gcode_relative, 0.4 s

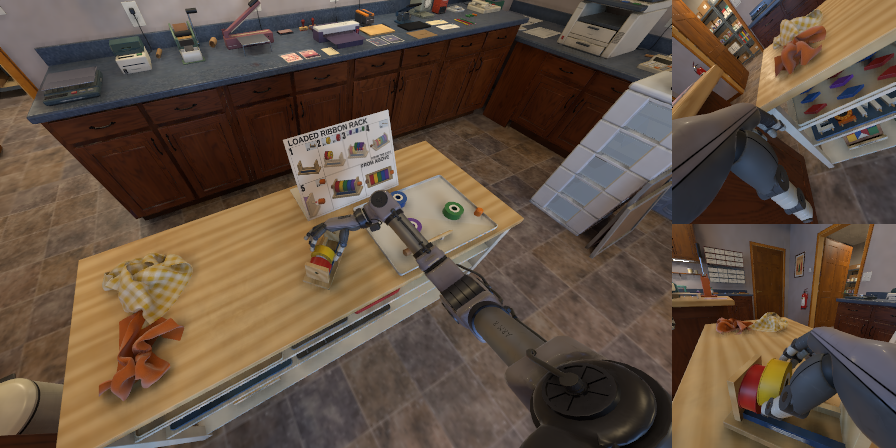R 541 -301 84, -14 63 -76, 83 49 26, 62, tips 19 12 127, 24 88 126, 5 90 127, -18 120 117, -41 108 99. L 352 400 25, 0 0 -100, -100 0 0, 96, tips 15 12 123, 26 -105 124, 5 -106 125, -16 -106 122, -40 -102 103. Base. Head -42 52. Camera 216 -50 746, 46 -41 -79, -67 -74 0

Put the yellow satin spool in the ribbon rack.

T1 G91 G1 X-1.3 Y-0.5 Z-7.8 A-1.0 B-0.8 C0.3 S47.2
